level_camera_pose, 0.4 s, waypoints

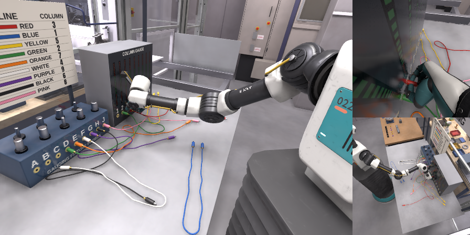R -205 473 887, -56 83 3, 40 24 88, 0, tips 17 35 106, 19 57 109, 6 45 63, -10 43 56, -22 42 51. Base. Camera 515, 4 48 87, 100 -8 0
R449618472444583503540524588000t500500500i500500500m500500500r500500500l500500500 B500500500

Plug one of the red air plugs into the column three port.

R449617472444583503540524588004t500497500i499503500
